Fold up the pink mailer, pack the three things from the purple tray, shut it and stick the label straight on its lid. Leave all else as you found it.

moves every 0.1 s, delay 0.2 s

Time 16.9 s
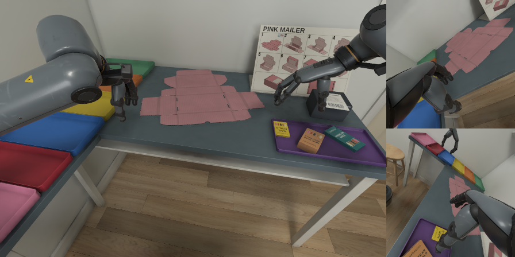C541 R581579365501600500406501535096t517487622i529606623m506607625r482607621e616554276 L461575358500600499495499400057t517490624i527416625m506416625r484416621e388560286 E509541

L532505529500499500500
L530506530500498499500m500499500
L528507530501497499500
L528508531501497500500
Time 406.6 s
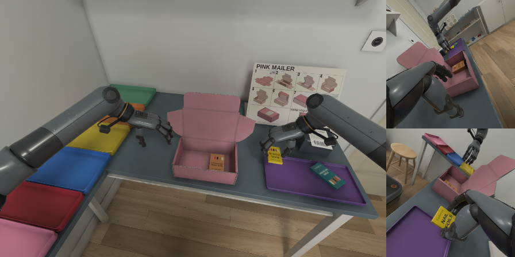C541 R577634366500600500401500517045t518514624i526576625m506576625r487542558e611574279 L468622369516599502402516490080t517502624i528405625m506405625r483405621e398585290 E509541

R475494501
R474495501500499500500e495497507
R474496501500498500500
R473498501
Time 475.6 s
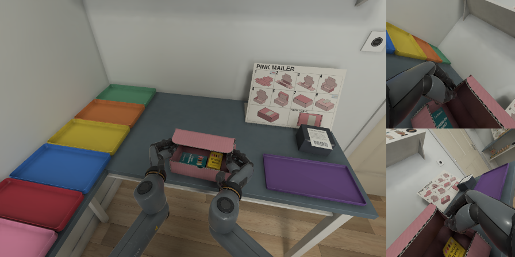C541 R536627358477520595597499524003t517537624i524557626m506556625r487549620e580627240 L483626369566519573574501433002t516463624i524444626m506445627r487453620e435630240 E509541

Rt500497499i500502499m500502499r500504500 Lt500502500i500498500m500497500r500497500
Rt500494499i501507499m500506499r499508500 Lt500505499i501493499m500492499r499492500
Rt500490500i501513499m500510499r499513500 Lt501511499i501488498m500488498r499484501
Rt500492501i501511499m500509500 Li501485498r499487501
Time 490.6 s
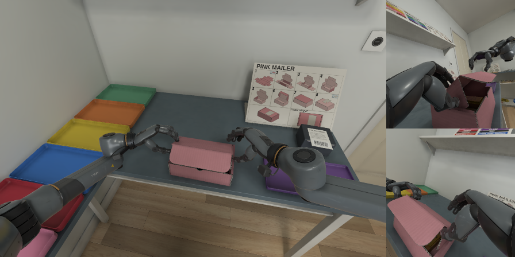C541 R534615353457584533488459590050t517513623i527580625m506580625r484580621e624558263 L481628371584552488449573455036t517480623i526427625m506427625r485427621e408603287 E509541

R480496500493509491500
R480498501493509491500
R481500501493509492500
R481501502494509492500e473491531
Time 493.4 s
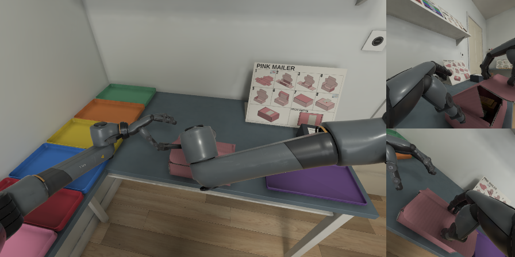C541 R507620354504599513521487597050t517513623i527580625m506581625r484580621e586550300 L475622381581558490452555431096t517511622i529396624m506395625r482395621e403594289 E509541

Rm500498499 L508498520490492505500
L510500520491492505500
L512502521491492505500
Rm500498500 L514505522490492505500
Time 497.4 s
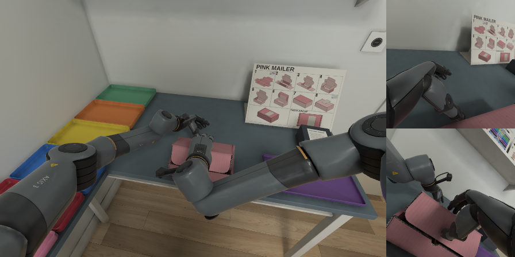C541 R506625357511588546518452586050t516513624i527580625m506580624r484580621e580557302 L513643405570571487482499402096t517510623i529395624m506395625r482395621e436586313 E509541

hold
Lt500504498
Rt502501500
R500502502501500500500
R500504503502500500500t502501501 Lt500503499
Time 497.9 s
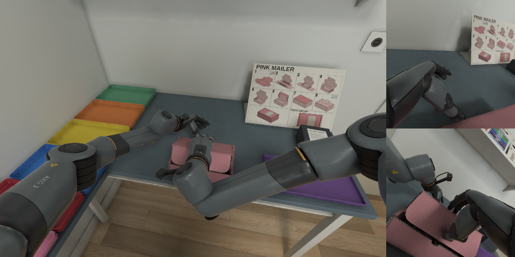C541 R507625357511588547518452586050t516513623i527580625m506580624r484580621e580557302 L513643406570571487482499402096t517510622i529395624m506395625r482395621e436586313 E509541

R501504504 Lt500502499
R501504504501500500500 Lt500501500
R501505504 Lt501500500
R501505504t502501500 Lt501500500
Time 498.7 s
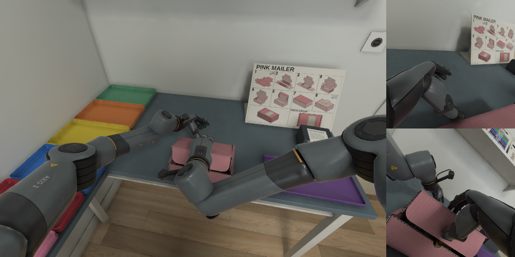C541 R507629359511587548518451585051t517513624i527580625m506580624r484580621e579558302 L513643405570571486482499402096t518508622i529395624m506395625r482395621e436586313 E509541

R500506500504500499500
R500506499505500499500 Lt500499500
R500506499505500499500t501502500
R500506498505501499500
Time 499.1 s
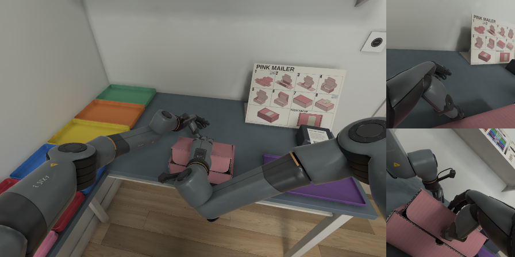C541 R507631359512585552517447583050t517513624i527580625m506580624r484580621e577561303 L513643405570571486482499402093t518505623i529395624m506395625r482395621e436585313 E509541

R500506498505501499500
R499505498505500499500t500502500
R500503499
hold
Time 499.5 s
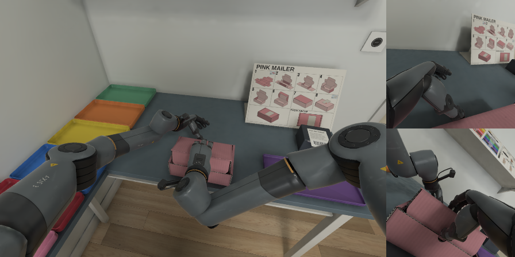C541 R507633358513581558517441579050t517514624i527580625m506580624r484580621e575564303 L513643405570571486482499402093t518505623i529395624m506395625r482395621e436585313 E509541

R500501501501500500500 Lt499501500
hold
Rt500501500
hold
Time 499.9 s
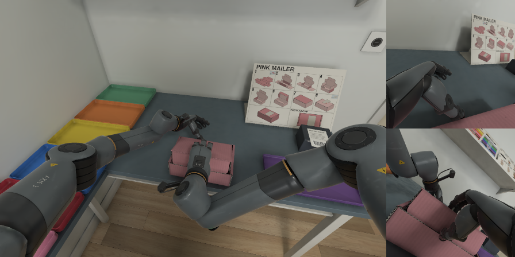C541 R507633358513580559516440578050t517514623i527581625m506580624r484580621e575564303 L513643405570571486482499402093t517505623i529395624m506395625r482395621e436585313 E509541

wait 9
Rt500500501
hold
hold
Rt500501500
hold
Rt500501499 Lt501500500
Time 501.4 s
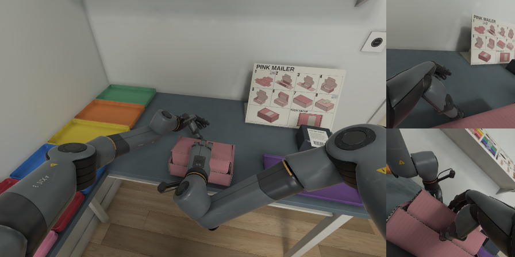C541 R507633358513580559516440578050t517513624i527581625m506580624r484580621e575564303 L513643405570571487482499402093t518505623i529395624m506395625r482395621e436585313 E509541

hold
hold
Lt500501500
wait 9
Lt499504500
Lt499505499
Lt499505499
hold
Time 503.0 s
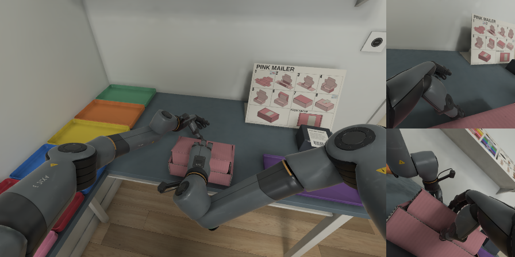C541 R507633358513580559516440578051t517513623i527581625m506580624r484580621e575564303 L513643405570571487482499402095t518507623i529395624m506395625r482395621e436585313 E509541

Lt499505499
Rt499502501 Lt499505498
Lt499506498
R501500500
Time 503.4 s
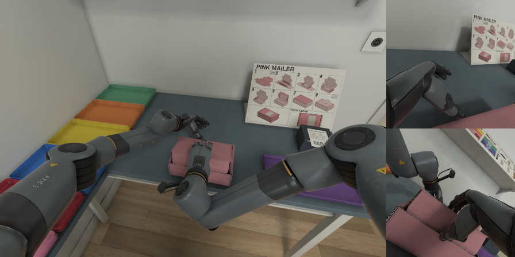C541 R507633358513580559516440578051t517513623i527581625m506580624r484580621e575564303 L513643406570571487482499402096t517508623i529395624m506395625r482395621e436585313 E509541

R501500500498500500500t500502500 Lt499507498
R501499501493500501500e504493500
R501497501489500502500e509489499 Lt500507497
R500496500486500503500i500499500e511489498
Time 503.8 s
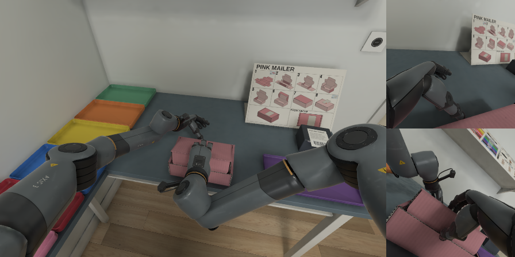C541 R507633358512583555517444581050t516514624i527581625m506580624r484580621e576563303 L513643406570570487482499402096t517510623i529395624m506395625r482395621e436585313 E509541

R499496498485500504500e510490498 Lt500506498
R499497497486500503500e508491498 Lt500504499
R499499497487500503500t500499499e507493498
R499502497487500503500 Lt500499500
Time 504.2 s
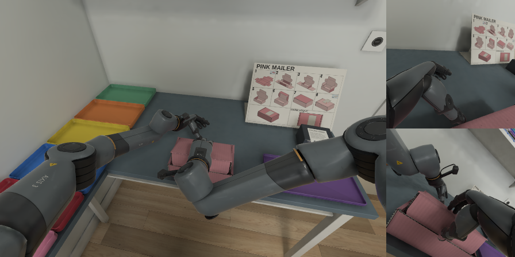C541 R506631356508593536519463591049t516515624i527580625m506581624r484580621e580558302 L513643405570571486482499402096t517515621i529395624m506395625r482395621e436585313 E509541

R499504497488500502500 Lt500498500
R499505497490500502500t500499500 Lt500497501
R499506496491500502500m500497500 Lt500496501
R499506496491500502500m500496500 Lt500497501
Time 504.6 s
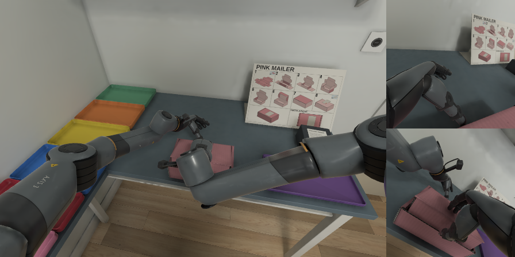C541 R506633355505598519520480596051t516514623i527580625m506583624r484580621e582557301 L513643405570571486482499402096t517514621i529395624m506395625r482395621e436586313 E509541

R500506497491500502500m500495500 Lt500498501
R500505498492500502500
R500505498493500502500m500495500
R500506498494500502500
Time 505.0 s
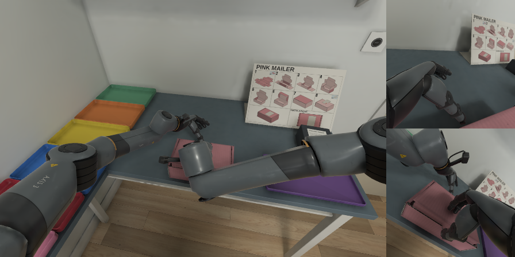C541 R505635353502600507520493598050t516513623i527580625m506581625r484580621e583558301 L513643405570571487482499402096t517511623i529395624m506395625r482395621e437586313 E509541

R500505498495500501500
R500504499m500498500
R500503500499500500500m500499500
hold
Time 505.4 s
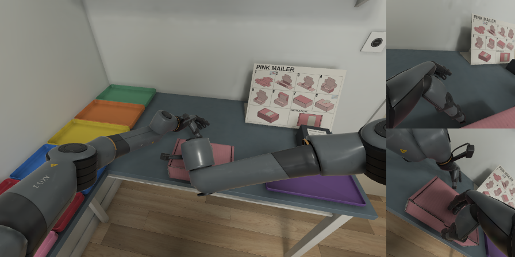C541 R505637352501600500521500598049t516513623i527580625m506578625r484580621e583558301 L513643405570571487482499402096t517511623i529395624m506395625r482395621e436586313 E509541

Rm500501500
R500501500
hold
Rm500502500
R500503500e498498501
R500504500m500502500
hold
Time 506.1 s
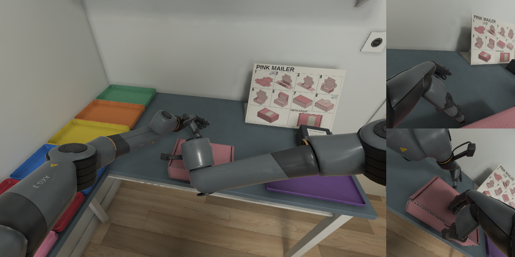C541 R505638352501600499521500598050t516513623i527580625m506579624r484580621e583558301 L513643405570571487482499402096t517511623i529395624m506395625r482395621e436586313 E509541

hold
R500499500
R500498500
R501495501
R501493501
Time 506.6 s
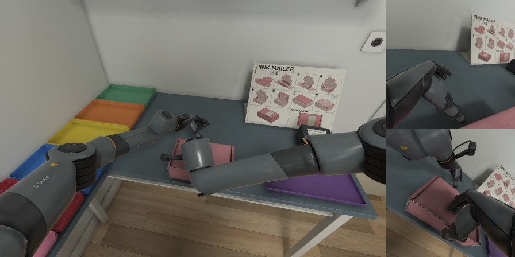C541 R505638352501600499520501598050t516513623i527580625m506580624r484580621e583558301 L513643405570571486482499402096t517511623i529395624m506395625r482395621e436585313 E509541

R501490500
R501487500
R501483500
R502482499
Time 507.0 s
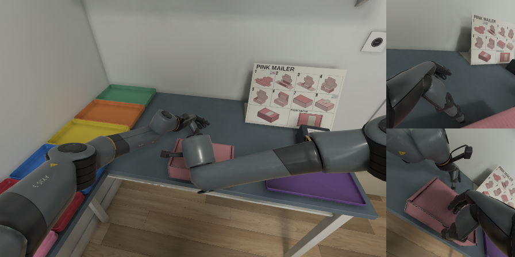C541 R506633352501600499521501598050t516513623i527580625m506580624r484580621e584556301 L513643405570571487482499402096t517511623i529395624m506395625r482395621e436585313 E509541

R502488499
hold
hold
hold
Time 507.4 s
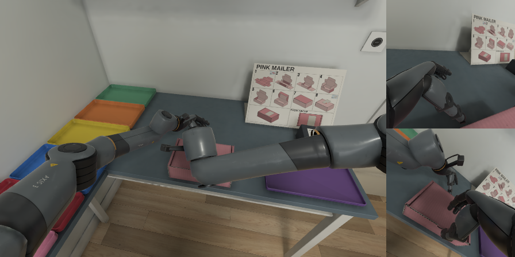C541 R506628352501600499521500598050t516513623i527580625m506580624r484580621e585553300 L513643405570571487482499402096t517511623i529395624m506395625r482395621e436586313 E509541

R507499501499495496500t501506500i499494500m500495500r501494500
R514497502498489492500t501511500i499489500m500489500r501489500e504487497
R516497502497487490500t501508500i500496500m500498500r501494500 Le500503500
R516497502497487490500t499500500i500499500m500499500r500499500
R517497503498487490500t500502500i500497500m500496500r500498500
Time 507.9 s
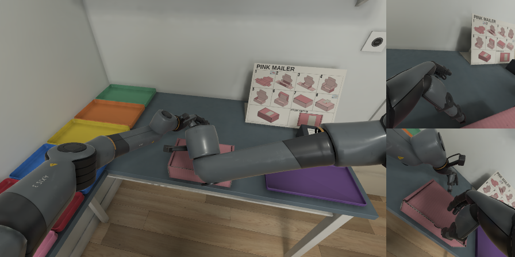C541 R511626352509600498510501599036t517520623i526572625m506573625r485573621e587547299 L513641405570571487482499402096t517511623i529395624m506395625r482395621e436585313 E509541

R518499501498487490500t500503500m500495500
R519498501498487490500t500504500m500495500
R518498501498487490500t500508499i500495499m500498499
R520498502498487489500t501517496i499490498m500495499
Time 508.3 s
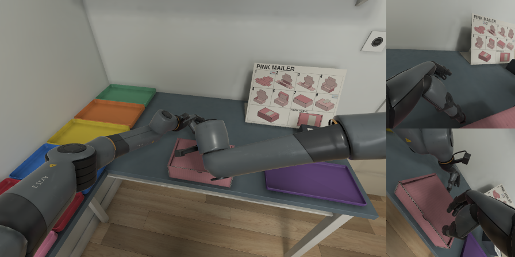C541 R519627353525597498490505599031t517523623i526569625m506570625r485570621e590544297 L513642405570571486482499402096t517511623i529395624m506395625r482395621e436586313 E509541

R521498503497487489500t500500501i500501500m500499500
R522498503497487490500t500495501m500501501
R521498503497487490500
R522499502498487490500
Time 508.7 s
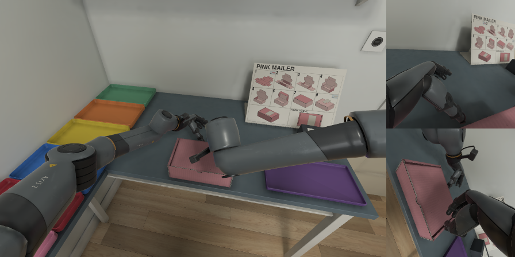C541 R529625354540591501472511595018t517531623i525565624m506567624r485570621e594540295 L513642405570571486482499402096t517511623i529395624m506395625r482395621e436586313 E509541

R522499502498487490500
R523498502498488490500e507490493
R525498502497488490500e507489492
R525500502497487490500e508492492
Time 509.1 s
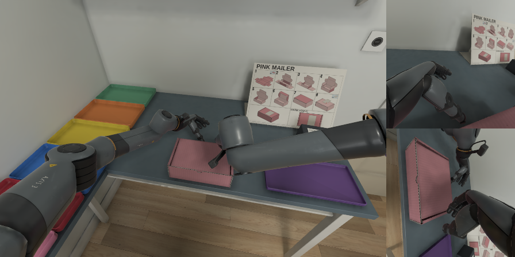C541 R539625356553584507456520587028t517525624i526569625m506569625r485570621e597537291 L513642405570571487482499402096t517511623i529395624m506395625r482395621e436586313 E509541

R524501503498487490500
R524501503498487490500
R526501502497487490500
R526500501497488490500
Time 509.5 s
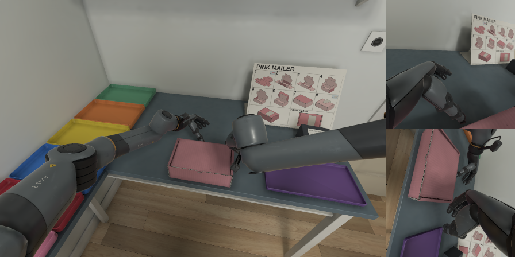C541 R551625357563576516443531576028t517525624i526569625m506569625r485570621e601534288 L513643405570571487482499402096t517511623i529395624m506395625r482395621e436586313 E509541

R526501501498488490500
R527502502498487490500
R526503503497487490500e505494492
R526503503497488490500e504494493
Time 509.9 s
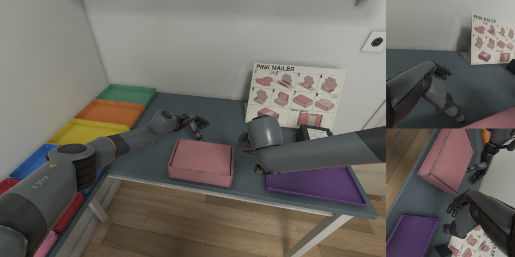C541 R563625358570566527435543563028t517525624i526569625m506569625r485570621e605533284 L513643405570571486482499402096t517511623i529395624m506395625r482395621e436586313 E509541

R526503502497488490500
R526504501497487490500e510502491
R527505501498487490500e513508490
R527505502498487490500e514510489
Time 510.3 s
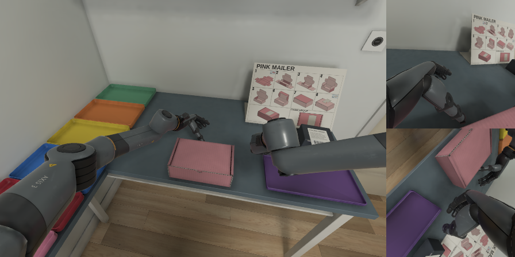C541 R575625360573556538432556547028t517525624i526569625m506569625r485570621e608531280 L513642405570571487482499402096t517511623i529395624m506395625r482395621e436586313 E509541

R527505502497487490500e512509489
R526505501497488490500e510506490
R525505501497488490500e509506490
R526505502498487490500e510508489
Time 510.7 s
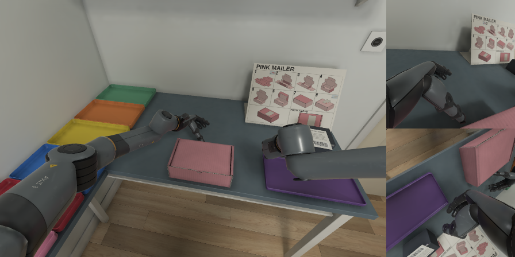C541 R587627362572547551434568531028t517525624i526569625m506569625r485570621e613535275 L513643405570571486482499402096t517511623i529395624m506395625r482395621e436586313 E509541

R526506501498487490500e510509489
R526505502497487490500e509508490
R525506502497487490500e507506491
R524506502497487490500e506506492
